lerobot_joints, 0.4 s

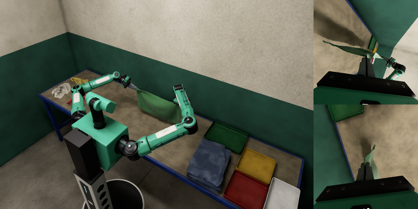R joints 110 39 -101 84 95 -83 -45, 711 -240 310, 26 0 -97, -97 0 -26, 3. L joints 85 55 -79 83 136 -56 -149, 709 245 305, 27 -84 -47, 13 -45 88, 3. Torso joints 615. Base. Camera -572 -878 1470, 64 44 -63, 56 -83 0
{"right_j1.pos": 110.1, "right_j2.pos": 38.8, "right_j3.pos": -100.5, "right_j4.pos": 84.3, "right_j5.pos": 94.7, "right_j6.pos": -83.0, "right_j7.pos": -45.2, "right_grip.pos": 3, "left_j1.pos": 85.5, "left_j2.pos": 55.4, "left_j3.pos": -78.8, "left_j4.pos": 82.8, "left_j5.pos": 136.0, "left_j6.pos": -56.1, "left_j7.pos": -149.1, "left_grip.pos": 2, "t1.pos": 615.3, "forward.pos": 0.0, "left.pos": 0.0, "turn_left.pos": 0.0}

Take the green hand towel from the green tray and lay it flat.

{"right_j1.pos": 107.6, "right_j2.pos": 42.7, "right_j3.pos": -101.6, "right_j4.pos": 92.7, "right_j5.pos": 88.5, "right_j6.pos": -77.8, "right_j7.pos": -39.3, "right_grip.pos": 4, "left_j1.pos": 82.6, "left_j2.pos": 58.7, "left_j3.pos": -80.1, "left_j4.pos": 89.2, "left_j5.pos": 131.6, "left_j6.pos": -50.8, "left_j7.pos": -145.8, "left_grip.pos": 2, "t1.pos": 615.3, "forward.pos": 0.0, "left.pos": 0.0, "turn_left.pos": 0.0}
